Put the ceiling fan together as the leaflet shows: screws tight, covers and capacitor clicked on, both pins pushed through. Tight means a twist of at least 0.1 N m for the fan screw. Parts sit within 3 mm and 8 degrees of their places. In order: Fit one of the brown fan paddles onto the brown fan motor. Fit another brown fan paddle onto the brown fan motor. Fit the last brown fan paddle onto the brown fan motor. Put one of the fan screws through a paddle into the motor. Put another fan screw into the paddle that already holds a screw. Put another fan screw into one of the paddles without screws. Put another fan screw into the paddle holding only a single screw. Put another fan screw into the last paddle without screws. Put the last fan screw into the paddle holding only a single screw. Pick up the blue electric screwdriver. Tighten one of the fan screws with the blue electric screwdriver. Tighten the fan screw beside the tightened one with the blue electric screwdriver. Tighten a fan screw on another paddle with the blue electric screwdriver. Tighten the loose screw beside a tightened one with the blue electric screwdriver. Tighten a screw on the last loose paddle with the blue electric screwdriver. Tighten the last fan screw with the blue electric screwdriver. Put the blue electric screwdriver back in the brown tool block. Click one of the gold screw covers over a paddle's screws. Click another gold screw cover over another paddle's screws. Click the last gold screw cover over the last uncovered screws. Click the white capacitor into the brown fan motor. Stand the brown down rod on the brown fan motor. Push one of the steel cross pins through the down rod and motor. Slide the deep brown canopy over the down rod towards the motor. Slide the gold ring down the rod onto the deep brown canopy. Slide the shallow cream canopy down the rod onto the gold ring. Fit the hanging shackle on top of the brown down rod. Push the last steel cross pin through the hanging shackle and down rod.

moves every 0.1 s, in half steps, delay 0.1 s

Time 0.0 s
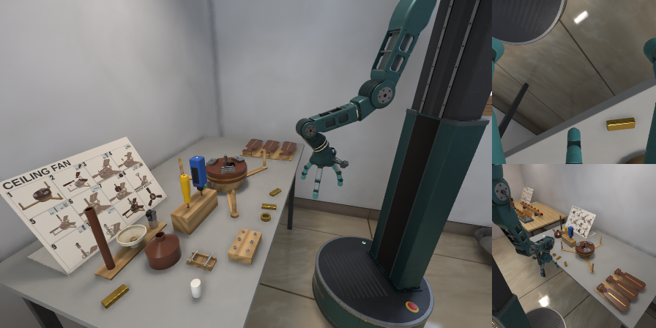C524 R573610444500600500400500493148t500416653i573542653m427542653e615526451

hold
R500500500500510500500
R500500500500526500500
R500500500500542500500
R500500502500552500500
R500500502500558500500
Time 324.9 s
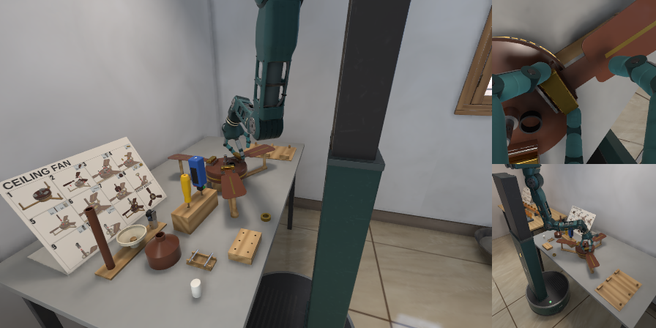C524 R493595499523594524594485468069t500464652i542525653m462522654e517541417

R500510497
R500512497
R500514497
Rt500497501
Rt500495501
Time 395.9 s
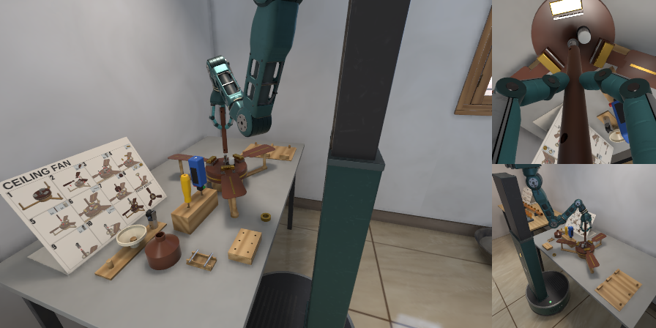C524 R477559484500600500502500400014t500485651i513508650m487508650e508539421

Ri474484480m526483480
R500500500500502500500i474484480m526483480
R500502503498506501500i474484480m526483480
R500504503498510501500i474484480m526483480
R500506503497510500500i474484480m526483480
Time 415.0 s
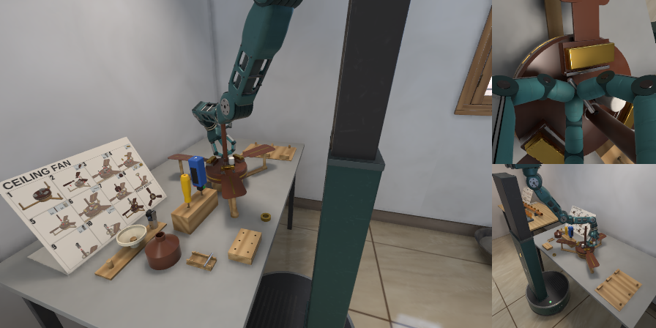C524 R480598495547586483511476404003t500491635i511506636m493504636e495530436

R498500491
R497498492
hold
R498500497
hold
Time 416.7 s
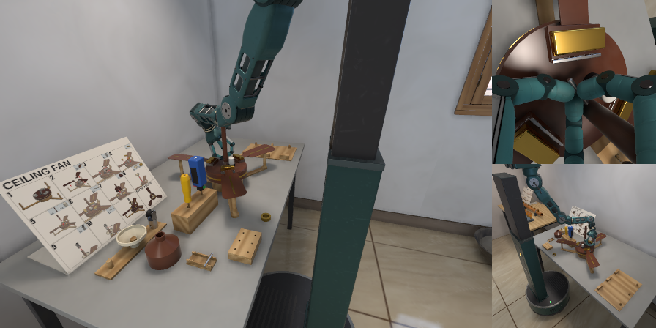C524 R479598491547586484510476403003t500491635i511506636m493504636e495532433

Rt500497499i498499498m498501498
Rt500493502i503502501m493504501
Rt500492502i504502501m492505501
Rt500493502i504503502m493504502
R500500500t500497500i502501501m497502501
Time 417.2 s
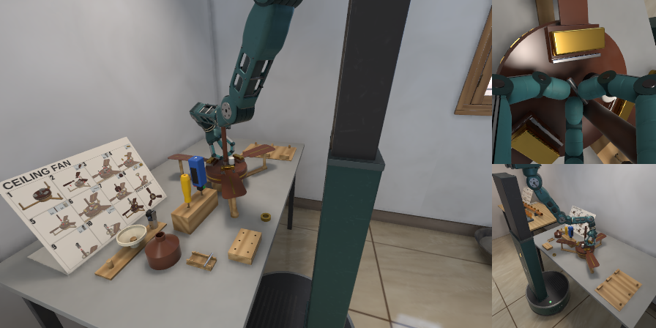C524 R479598491547586484510476403015t500484637i514508636m486508636e495532433

Rt500500499
Rt500501500
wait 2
R506500511m501500500
R509500523
R510500530
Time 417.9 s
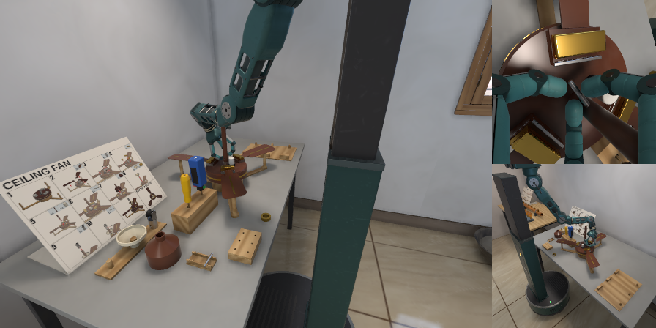C524 R480598493547586483510476403018t500483637i515509637m485509637e495531435

R510502530
R506506525
R500508520
R494512509
R491514504
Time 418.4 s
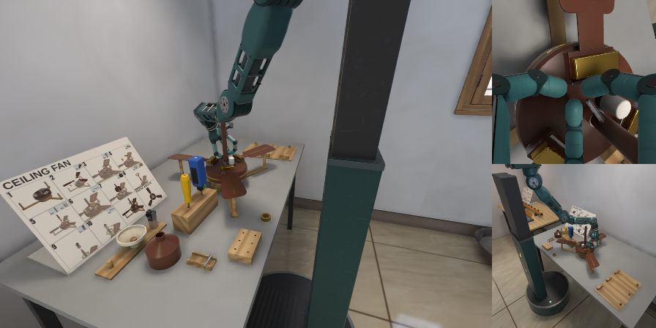C524 R481599499547586483510476403017t500483637i515509637m485508637e493528440

R493510500
hold
hold
hold
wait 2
R498502494
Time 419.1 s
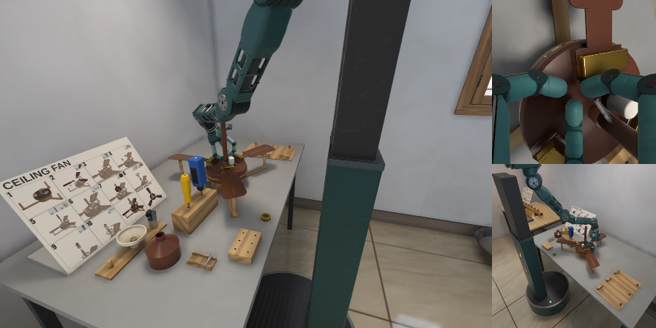C524 R480601499547586484510476403017t500483637i515509637m485508637e492527441

R496502488
R494500485
R492496486
R492498486
R493498488
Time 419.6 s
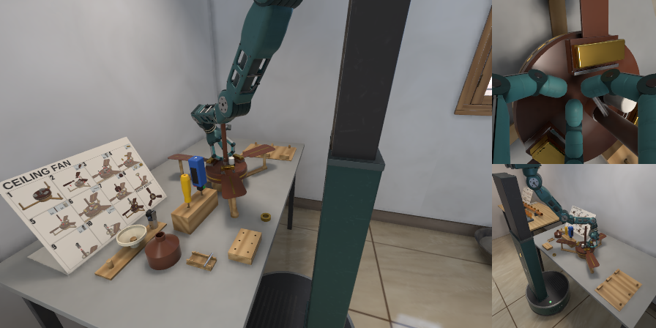C524 R478601495547587484510476403017t500483637i515509637m485508637e493528438

R496500488
R496500491
R497500492
R498500494
hold
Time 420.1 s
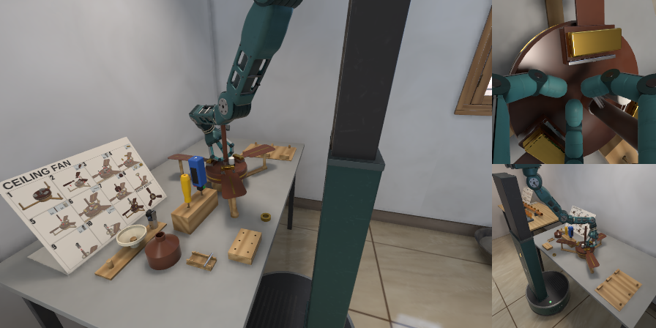C524 R477601493547587484510476403017t500483637i515509637m485508637e493529436

hold
hold
R502498513
R503492525
R499470528500500503500
R489444523
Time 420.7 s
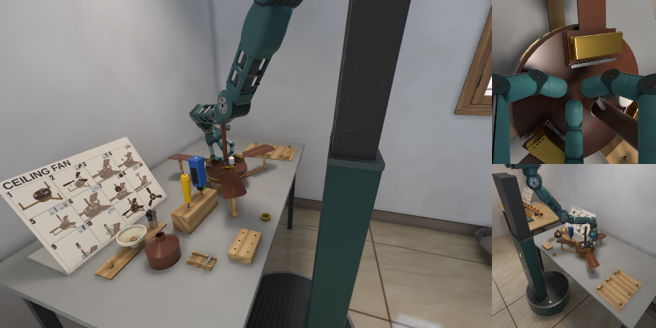C524 R478599496547586483510476403017t500483637i515509637m485508637e492528439

R491416512504500502500
R495398504506500501500
R500390500507500502500
R498388504507500502500
R494390512507500502500
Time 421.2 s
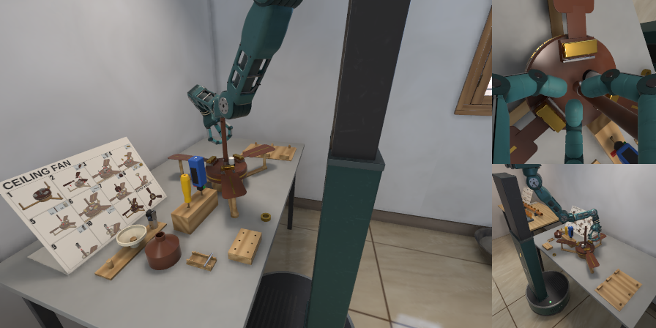C524 R476575499545589488511481402017t500483637i515509637m485508637e493529437

R488390521507500502500
R482392533508500504500
R479396543510500503500
R475404556511502504500
R467416569511502504500
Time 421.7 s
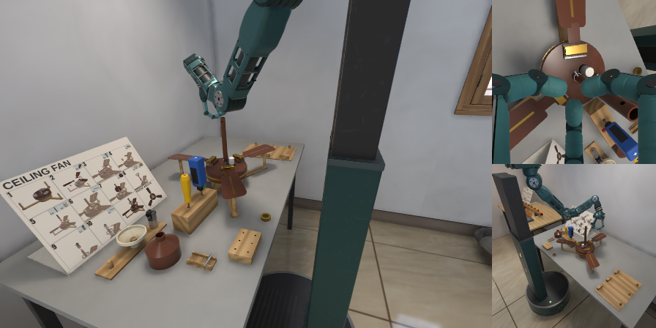C524 R472548507541591495512489401017t500483637i515509637m485508637e486520447

R456436582512500506500
R452458586512500506500
R459476575511500504500
R471488561508500504500
R485496534
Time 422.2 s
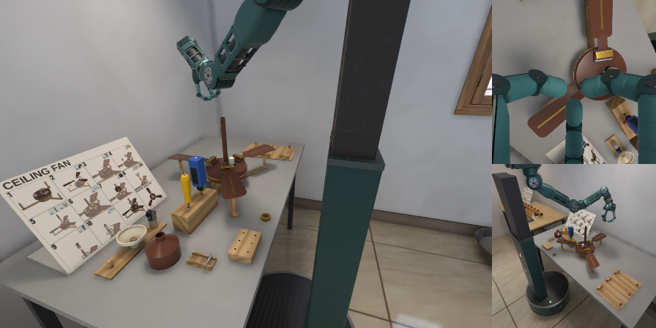C524 R462535527538593503511499401017t500483637i515509637m485508637e479503459

hold
R500500500
hold
B499500501
B492500507
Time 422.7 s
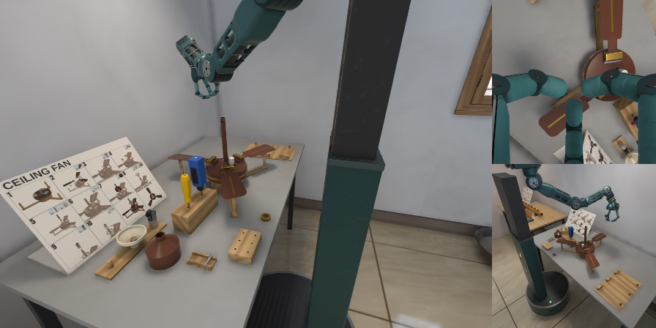C524 R461535530537593504511500401017t500483637i515509637m485508637e479502459

B480500519
R502498496 B465499533
B452498545
R509494492501498502500 B443497553
R507494496 B439497556
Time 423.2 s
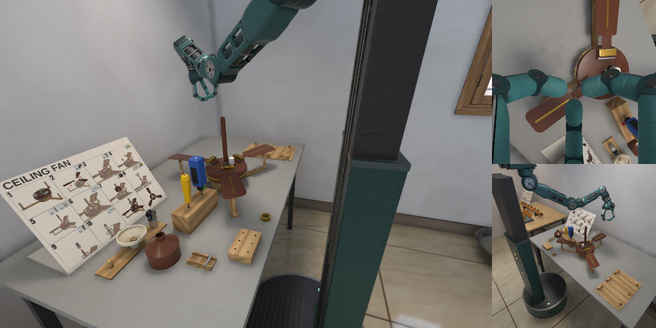C524 R461535516536593508522500402017t500483637i515509637m485508637e489502445

B439497556
B443497552
B451498546
B463499534
B477499521
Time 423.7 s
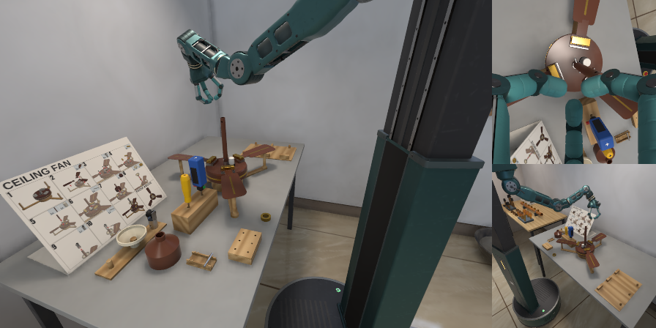C524 R468534491533593515540500408017t500483637i515509637m485508637e507502428

R494504502
R493506504
R493506504
hold
hold
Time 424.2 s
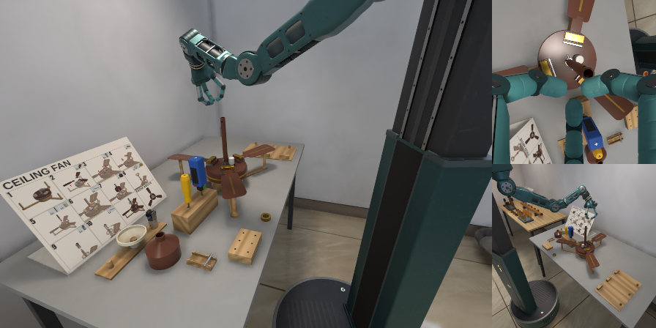C524 R469535488533593516542500409017t500483637i515509637m485508637e509502427

hold
hold
hold
hold
hold
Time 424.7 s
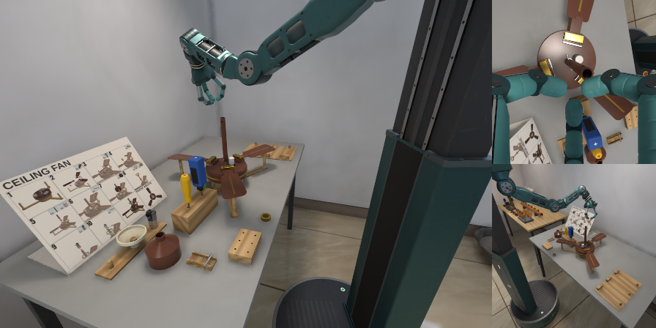C524 R469535488533593516542500409017t500483637i515509637m485508637e509502427

hold
B503500506
B511500519
B522501536
R491504497 B532502553
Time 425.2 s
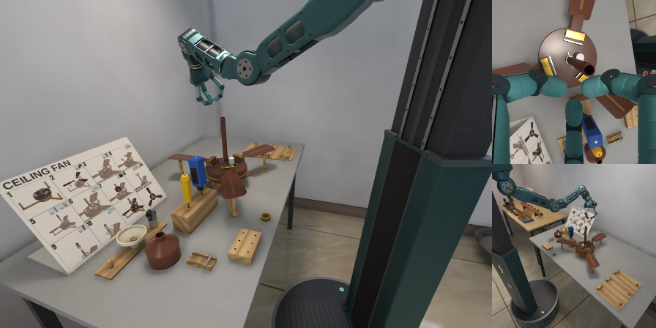C524 R465534485532593517545500411017t500483637i515509637m485508637e503502423

B539502566
R488504493 B542503572
B543503575
B542503571
B537503562
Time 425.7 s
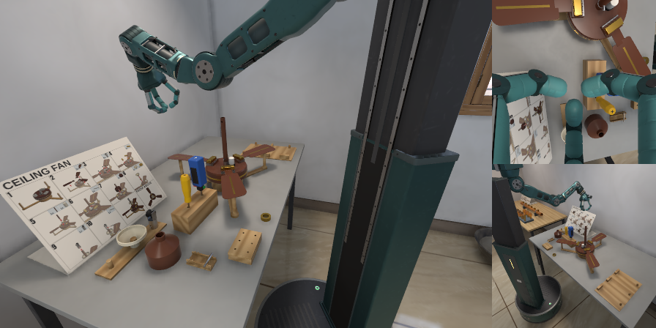C524 R422535451528593524565500424017t500483637i515509637m485508637e474502399

B530502551
R502498504 B521501534
B511501516
R508496507
R509496507
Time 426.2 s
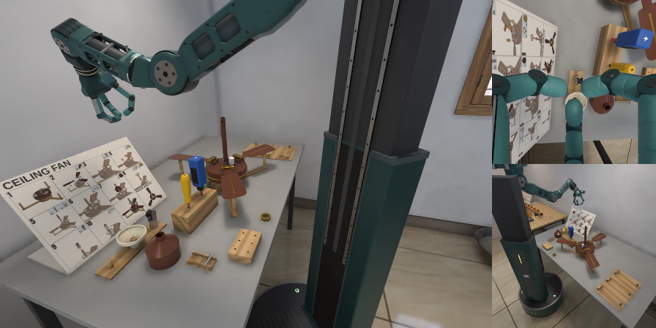C524 R402535427525593528574500433017t500483637i515509637m485508637e464502387

hold
hold
hold
R496502498
Rt500495505i504503505m495503505
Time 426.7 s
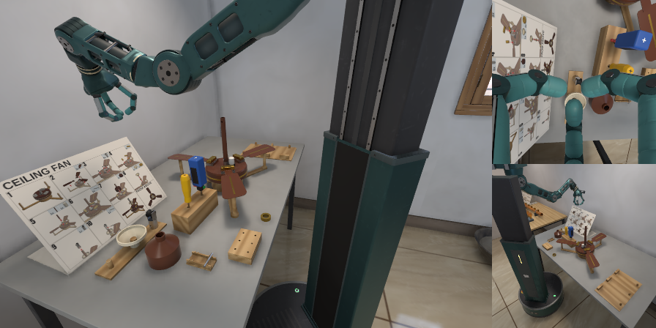C524 R404535428524593527574500433017t500483637i515509637m485508637e464502387

Rt500480513i520512515m480512515
Rt500456517i541524518m458524518
Rt500446511i550529510m450529510
Rt500456503m464521502
Rt500474498i521512497m479512497
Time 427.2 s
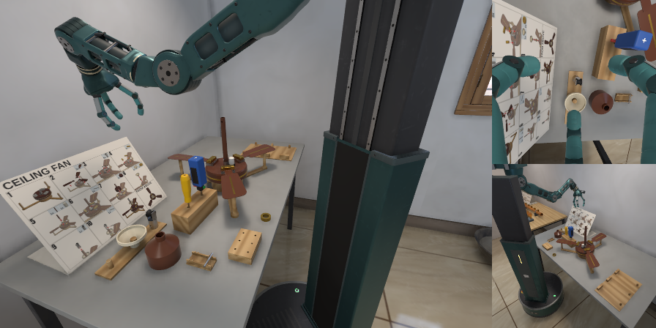C524 R404535429524593527574500433119t500433655i559534656m441534656e464502387

Rt500489498
Ri504502499
R502498500t500503499i500500499m500500499
R506492494502506506500t500512499i494497499m506497499
R511488485503512512500t500514500i490494500m509495500
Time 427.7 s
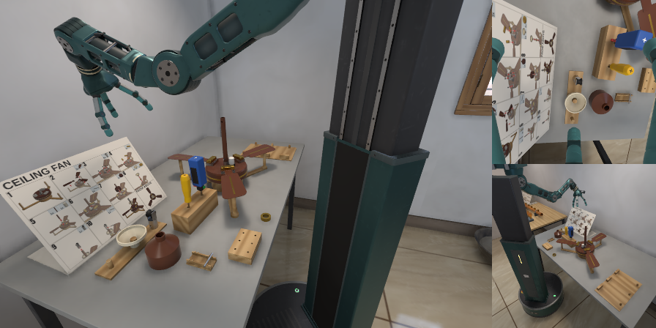C524 R404534429524593527574500433148t500418653i572541653m429541653e464503387

R521504467506518521500t500511500i490494500m510494500
R532528454506522525500t500506500i490494500m510494500
R538552445506526527500t500504500i496498500m508495500
R540564443506528529500t500504500i496498500m503498500
R543572435504528528500t500496500i497498500m502499500
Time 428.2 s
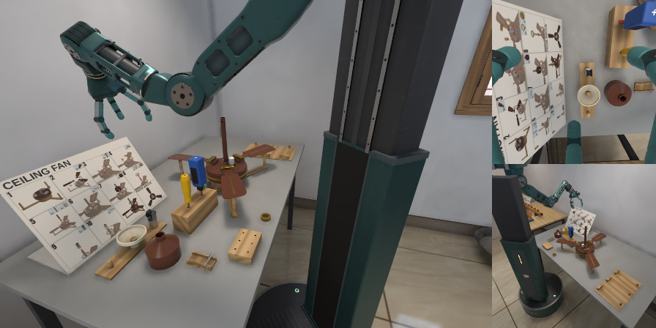C524 R411540418509595529558518421117t500433653i558534653m443533653e476519379

R544576429504526528500t500505501i484491500m514492500
R546578427502526528500t500500499i499499500m501499500
R548578429500526528500t500506500i495497500m505497500
R545578431500526526500t500500499i506504499m494504499
R543582431498526526500
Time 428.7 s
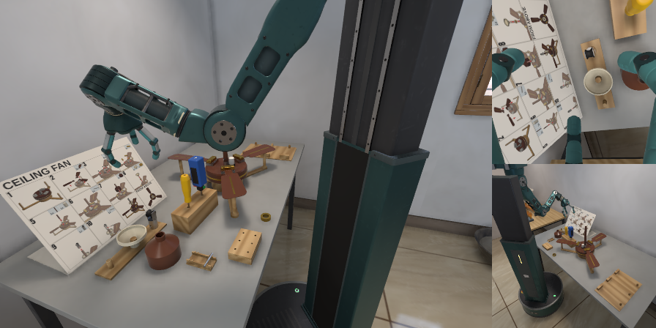C524 R422560400491595531531532410104t500436653i551529653m449529653e497534369

R545582431496524528500
R550582430496524530500i502501500m498501500
R547580431496526530500
R545580435494526530500
R538578443492524529500
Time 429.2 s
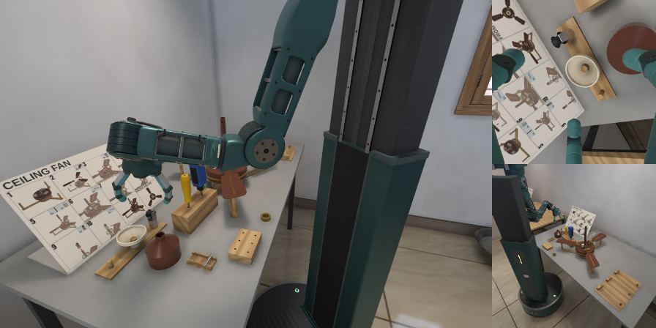C524 R434581382474591533501534406111t500436652i555532652m444532652e514540365

R532576450492524527500
R521564465492520523500
R512550479493514517500
R505528490
R500510498498502502500
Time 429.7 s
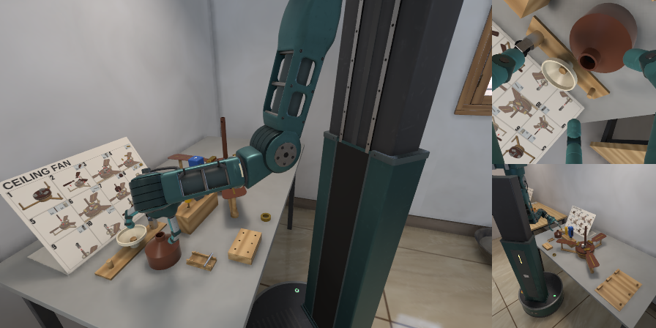C524 R440598373460586533479526406111t500436652i555532652m444532652e518541364

hold
R500500500
Rt500506500i501501500m506497500
Rt500524500m516490500
Rm516491500
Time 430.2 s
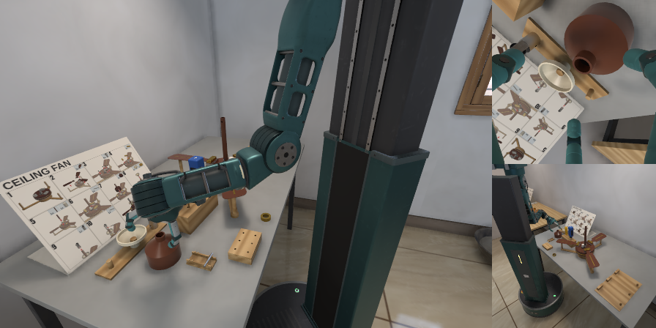C524 R440598372460586533478526406107t500439652i556532652m447530652e518541363

Rt500520500m514492500
Rt500510500m512493500
Rm510494500
hold
Rm503498500
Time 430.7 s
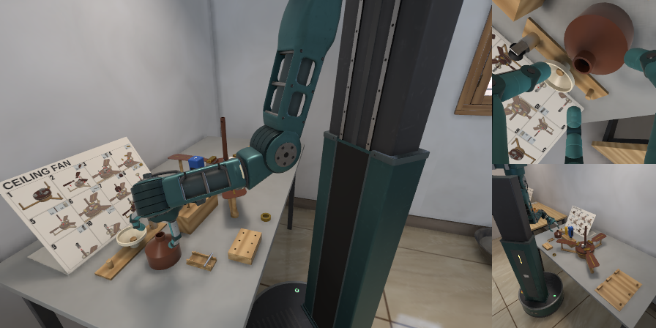C524 R440598372460586533478526406075t500464653i556532652m468519653e518541363

hold
hold
R502518498
R502538496
R504548496
R502544498
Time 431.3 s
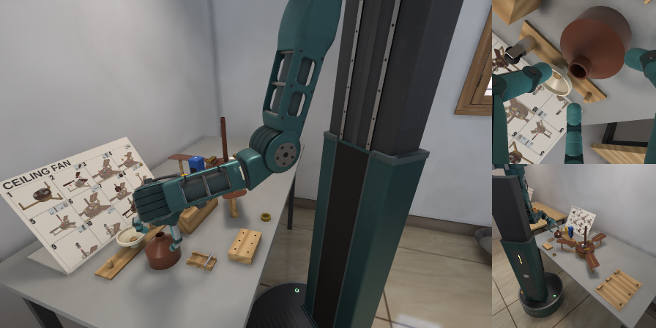C524 R440603372461586533478526406073t500465653i556532652m470518653e516540363

R502536498
R502526498
R502514500498500500500
hold
hold
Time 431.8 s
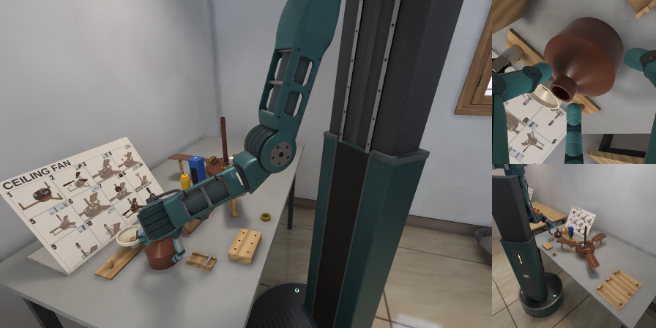C524 R441611372460586532478525406073t500465653i556532652m470518653e515540362

hold
Rt500512500m506497502
hold
hold
Rm506497501
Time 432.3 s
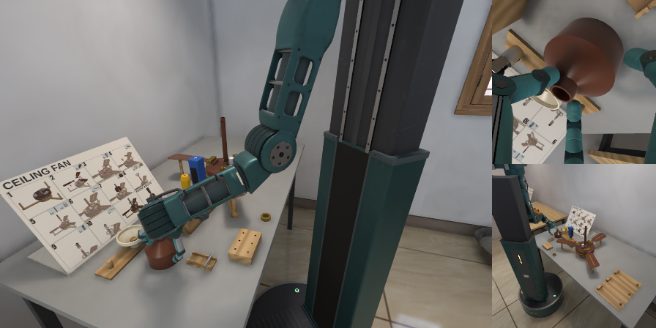C524 R441610372461586532478525406062t500476653i556532652m474515654e515540362

Rm506497501
Rm507496500
Rm508495499
Rm508495499
Rm509495498
